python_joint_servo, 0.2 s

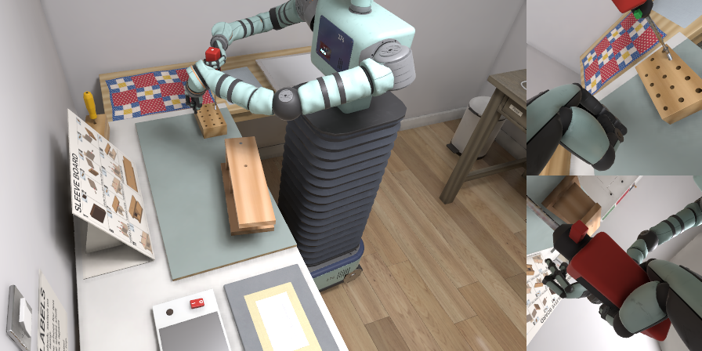R joints -7 58 -1 117 -51 44 2, 413 -261 1125, 92 38 -5, -38 92 6, 6, tips 16 33 100, 18 54 102, 4 49 101. L joints 74 3 -57 52 95 -75 -3, 494 -148 1021, -1 10 -99, -19 98 10, 0, tips 18 -37 68, 14 -40 105, 5 -37 62. Torso joints 371. Base. Camera 809 977 1867, -33 -63 -70, -90 42 5
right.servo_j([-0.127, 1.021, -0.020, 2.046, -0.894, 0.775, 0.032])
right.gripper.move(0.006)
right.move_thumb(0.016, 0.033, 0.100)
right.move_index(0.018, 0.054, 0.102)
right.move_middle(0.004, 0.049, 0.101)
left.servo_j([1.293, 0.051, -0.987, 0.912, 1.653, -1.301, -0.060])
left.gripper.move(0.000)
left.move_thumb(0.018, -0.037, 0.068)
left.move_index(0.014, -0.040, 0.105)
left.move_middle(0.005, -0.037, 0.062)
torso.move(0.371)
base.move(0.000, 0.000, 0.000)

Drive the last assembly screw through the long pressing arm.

right.servo_j([-0.123, 1.043, -0.007, 2.065, -0.887, 0.759, 0.066])
right.gripper.move(0.000)
right.move_thumb(0.019, 0.060, 0.083)
right.move_index(0.017, 0.036, 0.096)
right.move_middle(0.004, 0.048, 0.101)
left.servo_j([1.292, 0.052, -0.987, 0.914, 1.653, -1.301, -0.059])
